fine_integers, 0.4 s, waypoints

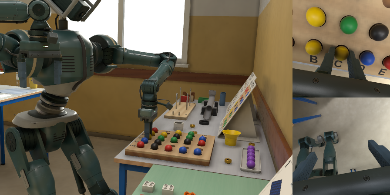R 289 -300 302, 0 0 -100, 0 -100 0, 110. L 353 184 41, 0 0 -100, 34 -94 0, 27. Base. Camera 1101 -888 431, -57 80 -17, 81 59 4
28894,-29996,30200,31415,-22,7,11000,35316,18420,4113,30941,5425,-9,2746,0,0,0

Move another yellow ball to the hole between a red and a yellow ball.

28895,-30000,30200,31414,-23,9,11000,35727,21558,7873,30944,5434,-10,0,-1,1,0
